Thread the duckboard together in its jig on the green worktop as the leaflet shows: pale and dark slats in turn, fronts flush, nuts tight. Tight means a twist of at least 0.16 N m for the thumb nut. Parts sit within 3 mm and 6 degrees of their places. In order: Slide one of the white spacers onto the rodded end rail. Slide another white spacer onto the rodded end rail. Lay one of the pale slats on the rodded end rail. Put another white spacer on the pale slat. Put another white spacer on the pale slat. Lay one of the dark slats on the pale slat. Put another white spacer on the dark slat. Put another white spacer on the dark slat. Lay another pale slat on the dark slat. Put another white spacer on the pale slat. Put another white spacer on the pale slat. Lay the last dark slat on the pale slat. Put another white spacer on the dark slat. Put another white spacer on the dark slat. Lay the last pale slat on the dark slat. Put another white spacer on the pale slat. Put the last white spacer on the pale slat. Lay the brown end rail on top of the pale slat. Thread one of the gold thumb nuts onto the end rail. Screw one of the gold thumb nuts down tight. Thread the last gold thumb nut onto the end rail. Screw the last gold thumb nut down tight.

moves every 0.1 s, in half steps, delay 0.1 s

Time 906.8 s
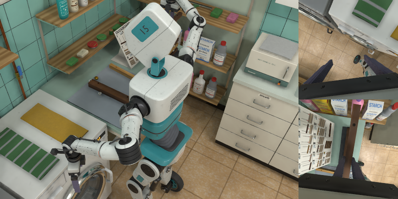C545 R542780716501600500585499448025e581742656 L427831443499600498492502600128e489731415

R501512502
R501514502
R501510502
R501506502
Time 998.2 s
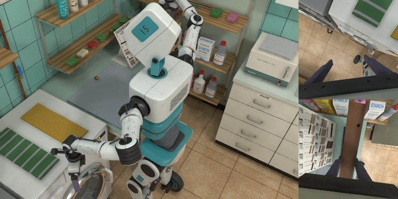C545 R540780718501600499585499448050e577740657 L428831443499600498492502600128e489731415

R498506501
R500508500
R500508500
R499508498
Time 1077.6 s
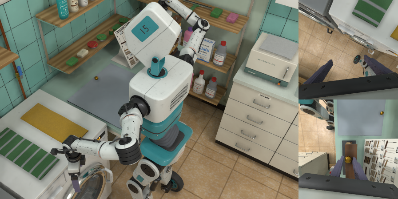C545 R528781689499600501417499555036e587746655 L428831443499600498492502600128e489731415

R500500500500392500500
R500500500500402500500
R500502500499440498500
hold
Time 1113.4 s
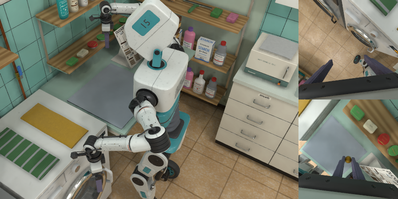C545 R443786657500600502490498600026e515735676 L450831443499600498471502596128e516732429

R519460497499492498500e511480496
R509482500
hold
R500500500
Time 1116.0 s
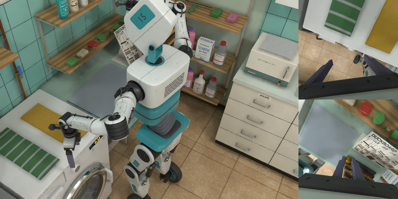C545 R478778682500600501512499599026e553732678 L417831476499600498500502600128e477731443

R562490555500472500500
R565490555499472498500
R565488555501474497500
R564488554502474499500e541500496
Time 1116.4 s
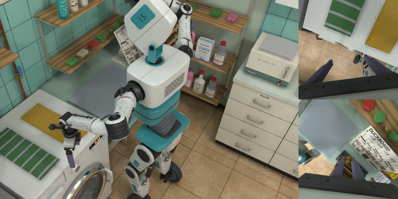C545 R493776694500600500490500599026e563736680 L417831476498600498500502600128e477731443

R563488552500472500500e542494493
R563488552500472500500
R563490552502472499500
R563494552501474497500e527502494
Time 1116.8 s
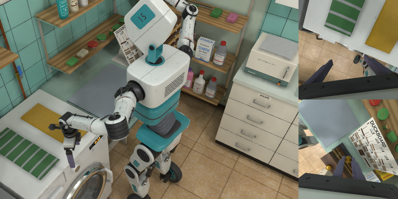C545 R506774704499600500472499596026e572736679 L417831476498600498500502600128e477731443

R567496550501474497500
R569496546502474499500e530504492
R569498546500476500500
R568500545500476500500
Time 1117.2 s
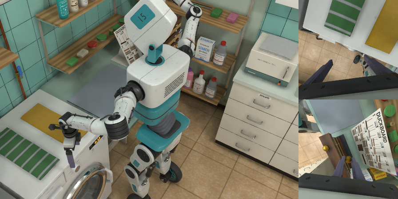C545 R523773717500600501451499587026e578737677 L417831476499600498500502600128e477731443

R570502544502476499500
R573502544502476499500e520504496
R571500545500476500500
R569502546502476499500
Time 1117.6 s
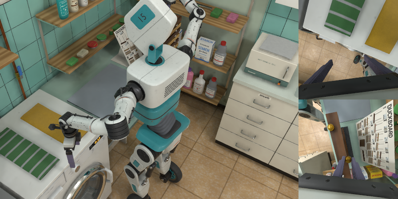C545 R539773726499600500436499577026e583739677 L417831476498600498500502600128e477731443

R568504545501476497500
R565504544501478497500
R552508535502482499500
R538512527502486499500
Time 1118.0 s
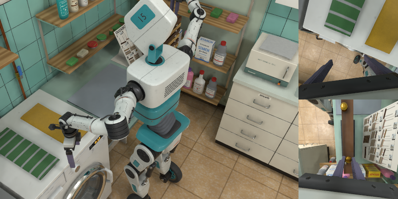C545 R554773736499600500423499564026e583739677 L417831476498600498500502600128e477731443

R519514514
R504512507
hold
hold
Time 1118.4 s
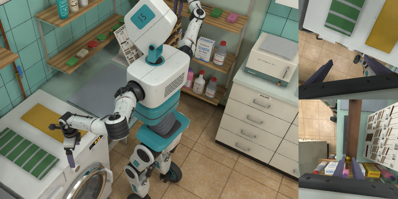C545 R559776740500600500419499559026e583740677 L417831476498600498500502600128e477731443

R499500498
hold
hold
hold
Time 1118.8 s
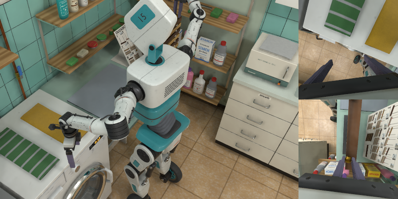C545 R559777740500600500419499559026e583740677 L417831476498600498500502600128e477731443

R501500502
R502504503
R502508503500498500500
R501506502
R500504500
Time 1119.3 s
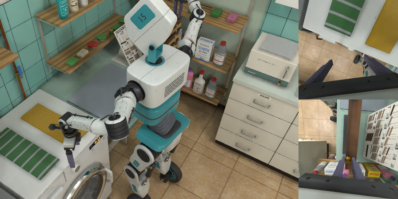C545 R560777740499600500419499559026e583740677 L417831476498600498500502600128e477731443

R500504500
hold
R500502500
R500502500
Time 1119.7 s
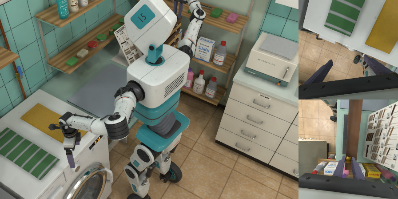C545 R560778740499600500419499558026e583741677 L417831476498600498500502600128e477731443

R500502500
R500502500
hold
R500502500
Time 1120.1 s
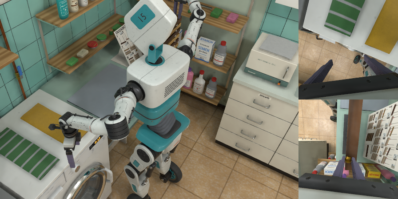C545 R560779740499600500419499558026e583741677 L417831476498600498500502600128e477731443

hold
R500502500
hold
R500502500
R500502500
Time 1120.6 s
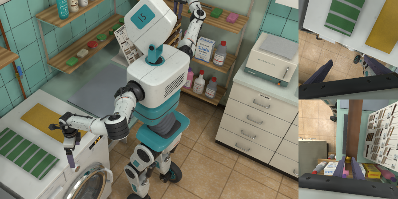C545 R560779740499600500419499558026e584742677 L417831476498600498500502600128e477731443

R500502500
R500502500
R500502500
R501502502
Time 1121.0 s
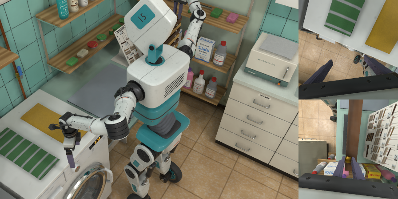C545 R560780740499600500419499558026e584742677 L417831476498600498500502600128e477731443

hold
R501500502
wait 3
R500502500
hold
R500504500
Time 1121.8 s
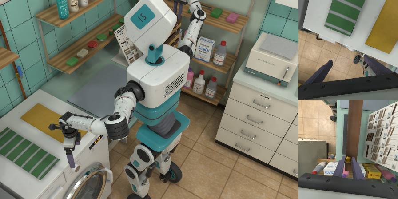C545 R560780740499600500419499558026e584742677 L417831476498600498500502600128e477731443

R500504500500516500500
R500502500500544500500
R500502500500564500500
R500502500500568500500
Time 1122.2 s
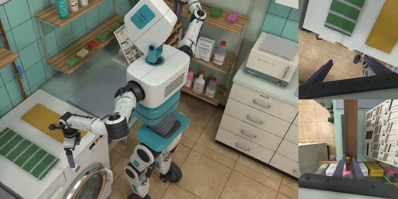C545 R559780740500600501429499570026e584742677 L417831476498600498500502600128e477731443

R500502500500568500500
R500502500500570500500
R500502500500570500500
R500502500500568500500
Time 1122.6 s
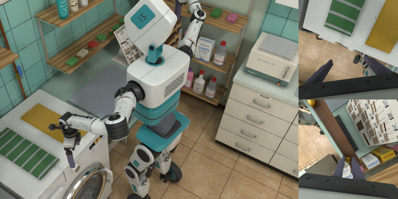C545 R558780740500600501474499596026e584743677 L417831476498600498500502600128e477731443

R501502502500568500500
R501502502500568500500
R501502502500568500500
R501502502500568500500
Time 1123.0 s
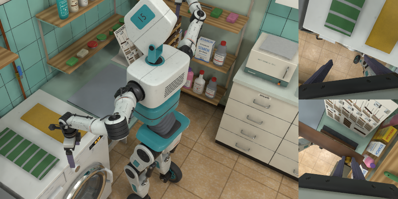C545 R558780741500600501519499598026e584743677 L417831476498600498500502600128e477731443

R499502503500568500500
R499502503500570500500
R501502502500570500500
R501502502500568500500
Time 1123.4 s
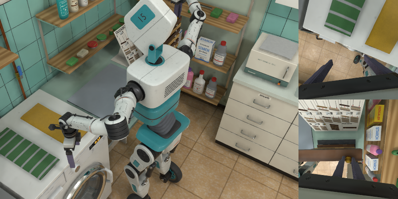C545 R558780742501600500565499576026e584743677 L417831476498600498500502600128e477731443

R501504502500568500500
R501504502500568500500
R501502502500568500500
R501502502500568500500
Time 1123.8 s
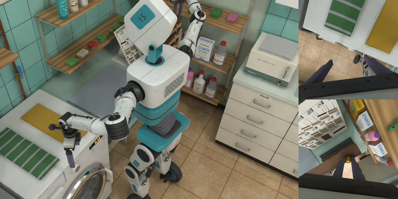C545 R558780742501600500594499533026e584744678 L417831476498600498500502600128e477731443

R501502502500568500500
R501502502500570500500
R501502502500570500500
R501502502500568500500
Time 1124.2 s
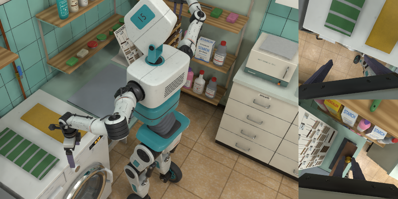C545 R558780743501600500597499475026e584744678 L417831476498600498500502600128e477731443

R501504502500568500500
R501504502500568500500
R501502502500568500500
R501502502500568500500
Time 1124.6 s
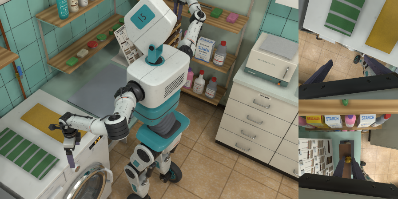C545 R559780743500600499571499430026e584745678 L417831476498600498500502600128e477731443

R501502502500570500500
R501502502500570500500
R501502502500568500500
R501502502500568500500
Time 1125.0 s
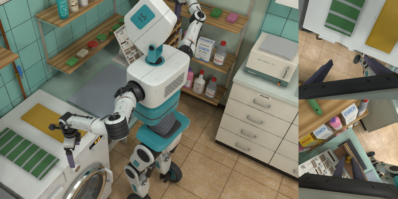C545 R560780743500600499526499404026e584745678 L417831476498600498500502600128e477731443

R501502502500552500500
R501502502500524500500
R501502502500506500500
hold
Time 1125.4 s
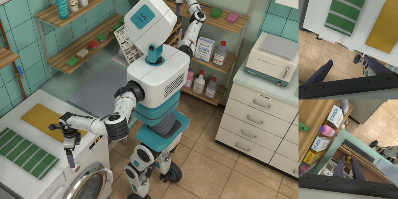C545 R560780743500600499491499400026e584745678 L417831476498600498500502600128e477731443

hold
R501504502500500500515
R501504502500500500510
hold
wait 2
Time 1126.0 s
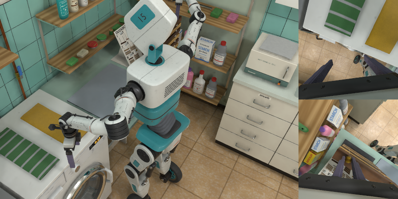C545 R560780743500600499489499401027e584745678 L417831476498600498500502600128e477731443

hold
R499498498
R499498498
R499498498500476500500
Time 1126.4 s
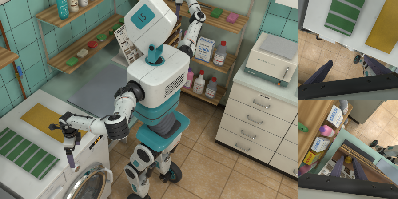C545 R561781743500600499489499401036e584745678 L417831476498600498500502600128e477731443

R500500500500434500500
R500502500500404500500
R500500500500396500500
R500500500500396500500
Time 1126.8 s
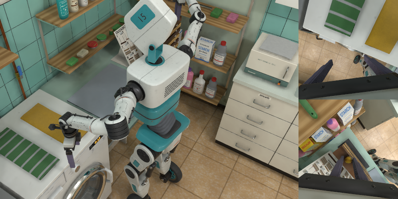C545 R560781743500600499532499405036e584746678 L417831476498600498500502600128e477731443

R500500500500394500500
R500500500502394499500
R500500500502396499500e503494498
R500500500500396500500
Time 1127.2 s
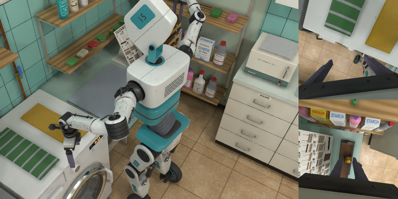C545 R559781744501600499586499448036e584746678 L417831476498600498500502600128e477731443

R500498500500396500500
R500500500500394500500
R500500500500394500500
R500500500500396500500
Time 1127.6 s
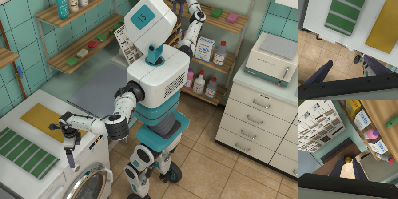C545 R558781743501600501597499525036e584745678 L417831476498600498500502600128e477732443

R500500500500396500500
R501500502500396500500
R503500501500396500500
R500500500500394500500
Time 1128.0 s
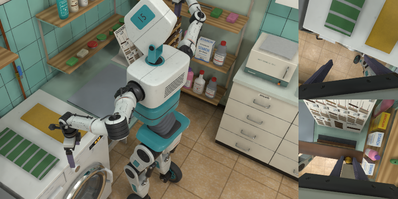C545 R558781741500600501541499591036e584745678 L417831476498600498500502600128e477732443

R500500500500394500500e500492500
R500500500499396498500
R500500500500396500500
R498500501500394500500
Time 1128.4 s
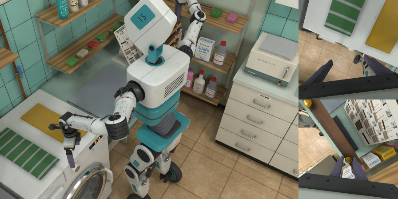C545 R559781740500600501463499593036e584745678 L417831476498600498500502600128e477732443

R500500500500394500500
R500500500500420500500
R500500500500462500500
hold
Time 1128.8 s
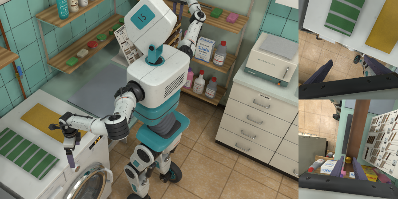C545 R560781740499600500413499549036e584745678 L417831476498600498500502600128e477732443

hold
R500500500500502500487
hold
hold
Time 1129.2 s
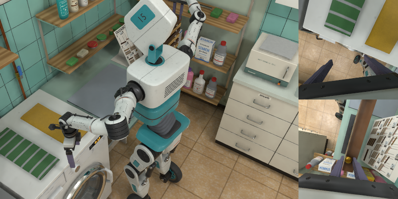C545 R560781740499600500409499540036e584745678 L417831476498600498500502600128e477732443

hold
hold
hold
R500500500500524500496
R500500500500568500500
